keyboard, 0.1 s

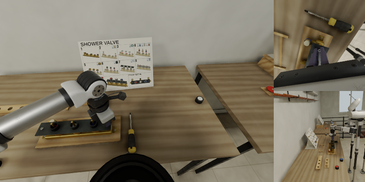R -129 460 247, 0 100 1, 62 0 -79, 9. Base. Head -6 47. Camera 557, 0 73 68, 100 0 0

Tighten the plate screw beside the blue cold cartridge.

> q1 x9
